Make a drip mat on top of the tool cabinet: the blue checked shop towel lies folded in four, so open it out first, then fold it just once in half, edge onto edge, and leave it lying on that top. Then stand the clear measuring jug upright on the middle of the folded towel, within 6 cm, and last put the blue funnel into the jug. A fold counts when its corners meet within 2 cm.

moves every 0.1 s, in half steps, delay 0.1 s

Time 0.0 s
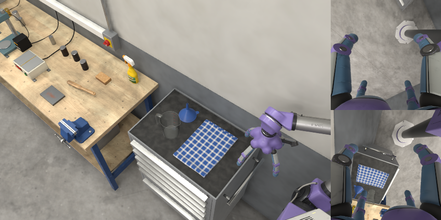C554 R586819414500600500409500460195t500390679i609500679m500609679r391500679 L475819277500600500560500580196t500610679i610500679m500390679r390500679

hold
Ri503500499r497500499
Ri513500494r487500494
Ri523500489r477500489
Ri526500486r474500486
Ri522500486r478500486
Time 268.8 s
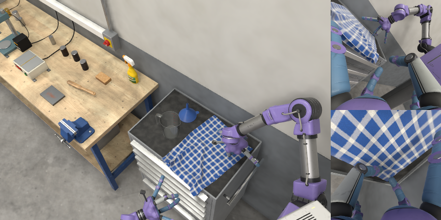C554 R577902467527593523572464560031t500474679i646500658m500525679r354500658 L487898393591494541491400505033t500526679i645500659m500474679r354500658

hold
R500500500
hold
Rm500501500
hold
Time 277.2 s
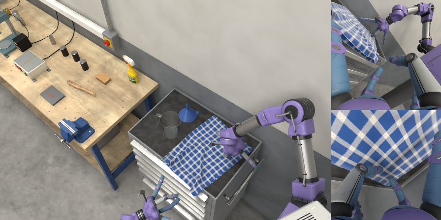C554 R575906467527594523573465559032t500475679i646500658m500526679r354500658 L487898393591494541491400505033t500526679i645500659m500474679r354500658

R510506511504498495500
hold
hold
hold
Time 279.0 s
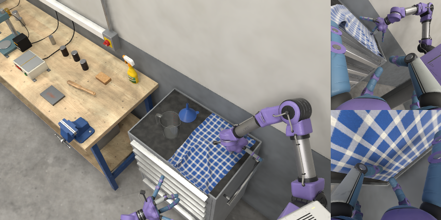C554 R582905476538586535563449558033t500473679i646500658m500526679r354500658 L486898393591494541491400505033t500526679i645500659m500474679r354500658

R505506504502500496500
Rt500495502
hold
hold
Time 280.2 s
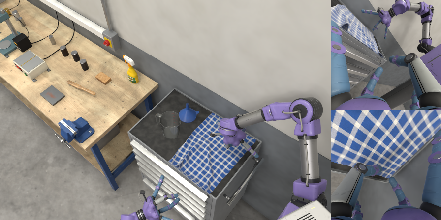C554 R574892476526593524571464560034t500473679i646500658m500526679r354500658 L486898393591494541491400505033t500526679i645500659m500474679r354500658

R445454495486492527500
R451458496488492526500
R462468496491492520500
R473478497495494515500
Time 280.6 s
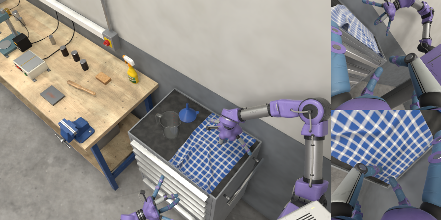C554 R562882474507598516572483567033t500474679i646500658m500526679r354500658 L486898393591494541491400505033t500526679i645500659m500474679r354500658

R485488500
R496496500498500504500
hold
hold
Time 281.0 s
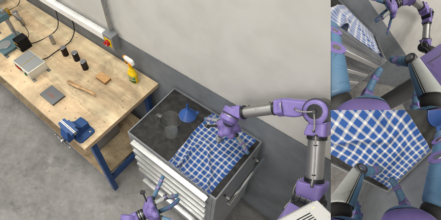C554 R558879473500599514572490569033t500474679i646500658m500526679r354500658 L487898393591494541491400505033t500526679i645500659m500474679r354500658

hold
Rt500488504i495500504m500512504r505500504
Rt500461508i484500512m500539508r516500512
Rt500442505i472500517m500566504r527500517
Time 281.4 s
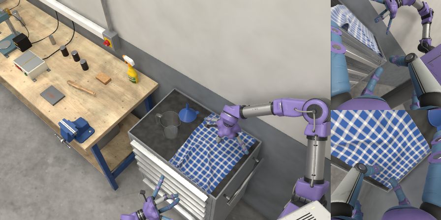C554 R558879473500599514572490569045t500467682i643500660m500532681r358500661 L487898393591494541491400505033t500526679i645500659m500474679r354500658

Rt500436497i470500516m500570496r523500513
Rt500454492i478500510m500549492r519500508
Rt500472493i489500505r510500503
hold
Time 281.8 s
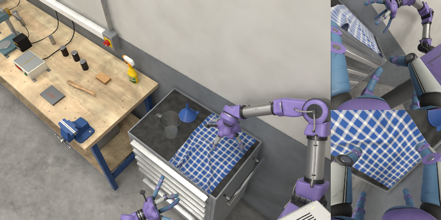C554 R558879473500599514572490569189t500396681i612500678m500605681r387500678 L487898393591494541491400505033t500526679i645500659m500474679r354500658

hold
Rt500500499
R497500501t500509500i494500500m500494500r506500500
R487498505502500505500t500514500i488500500m500488500r512500500
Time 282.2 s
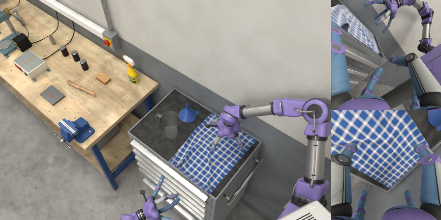C554 R558879473500599514572490569195t500389678i610500679m500609679r390500679 L487898393591494541491400505033t500526679i645500659m500474679r354500658

R473496512503502512500t500512500i489500500m500488500r512500500
R459492519503504519500t500509500i489500500m500489500r511500500
R448490523503504523500t500505500i489500500m500489500r511500500
R445488525506504527500t500505500i489500500m500489500r512500500
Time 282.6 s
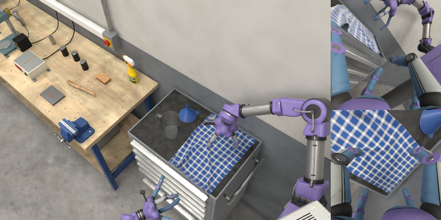C554 R551878476491598516574496568170t500405679i595500679m500594679r405500679 L487898393591494541491400505033t500526679i645500659m500474679r354500658

R445484525507504527500t500505500i489500500m500489500r512500500
R444484527506504527500t500507500i489500500m500489500r512500500
R443482529506504527500t500508500i489500500m500489500r512500500
R445482530507506529500t500509500i489500500m500488500r512500500
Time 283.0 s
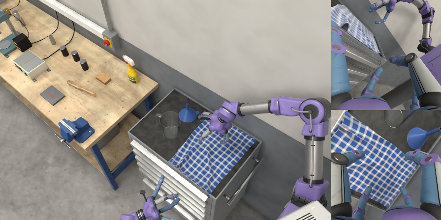C554 R538875482474594520576507565149t500412679i581500679m500580679r420500679 L487898393591494541491400505033t500526679i645500659m500474679r354500658

R447482531507506529500t500509500i489500500m500488500r512500500
R448484532505508528500t500509500i488500500m500488500r512500500
R449484534505508528500t500509500i488500500m500488500r512500500
R453486536507508529500t500509500i488500500m500488500r512500500
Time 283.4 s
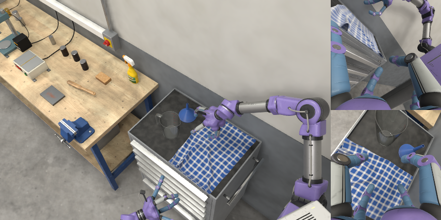C554 R527871489457587525576520561123t500423679i568500679m500566679r434500679 L486898393591494541491400505033t500526679i645500659m500474679r354500658

R455488537507508529500t500511500i488500500m500488500r512500500
R459492538505510528500t500512500i488500500m500488500r512500500
R464496541505512528500t500512500i487500500m500487500r512500500
R469500543505512528500t500512500i487500500m500487500r512500500
